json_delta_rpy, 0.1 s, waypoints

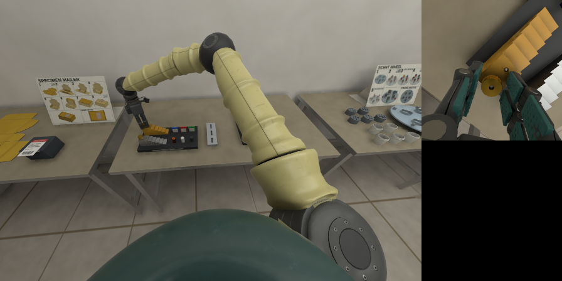R 883 17 103, 0 0 -100, -99 -11 0, 37. Base. Head -28 47. Camera 120 -38 653, 60 -32 -73, -47 -88 0

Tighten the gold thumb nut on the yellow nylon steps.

{"arm": {"position": {"x": -0.6, "y": 0.6, "z": -0.2}, "rotation": {"roll": 0.0, "pitch": 0.0, "yaw": 38.3}}, "base": {"forward": -0.6, "left": 0.0, "turn_left": 0.0}, "head": {"pan": 1.0, "tilt": -0.2}}
